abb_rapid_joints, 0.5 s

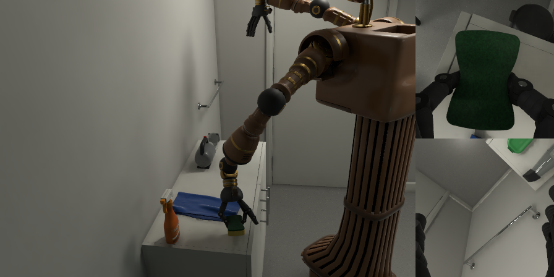R joints 111 -22 5 9 -114 -65, 665 31 663, 0 0 -100, 0 100 0, 126, tips 0 -75 145, 23 74 147, 0 74 147, -23 74 147. L joints -56 70 79 -124 61 64, 23 728 61, -51 28 -81, 48 88 1, 32, tips 0 26 145, 23 -82 143, 0 -24 146, -23 -87 141. Torso joints 945. Camera -882 1377 946, 78 -47 -41, -55 -84 -7
T_ROB_R: MoveAbsJ [110.9,-22.4,5.0,8.6,-114.2,-65.4], vmax, fine, tool0;
T_ROB_R: g_MoveTo 126.1;
T_ROB_R: Set_thumb [0.0,-75.3,145.1];
T_ROB_R: Set_index [23.0,73.6,146.7];
T_ROB_R: Set_middle [0.0,73.6,146.7];
T_ROB_R: Set_ring [-23.0,73.6,146.7];
T_ROB_L: MoveAbsJ [-55.8,69.7,79.2,-124.1,61.3,64.0], vmax, fine, tool0;
T_ROB_L: g_MoveTo 32.0;
T_ROB_L: Set_thumb [0.0,25.9,144.6];
T_ROB_L: Set_index [23.0,-82.2,143.0];
T_ROB_L: Set_middle [0.0,-23.9,146.4];
T_ROB_L: Set_ring [-23.0,-86.6,141.4];
Set_torso [944.7];

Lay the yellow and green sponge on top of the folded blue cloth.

T_ROB_R: MoveAbsJ [108.0,-22.4,10.2,7.6,-116.8,-65.1], vmax, fine, tool0;
T_ROB_L: MoveAbsJ [-56.5,71.1,80.2,-122.8,61.5,64.7], vmax, fine, tool0;
T_ROB_L: g_MoveTo 23.8;
T_ROB_L: Set_thumb [0.0,24.5,144.2];
T_ROB_L: Set_index [23.0,-95.3,134.9];
T_ROB_L: Set_middle [0.0,-20.1,145.8];
T_ROB_L: Set_ring [-23.0,-98.8,133.1];
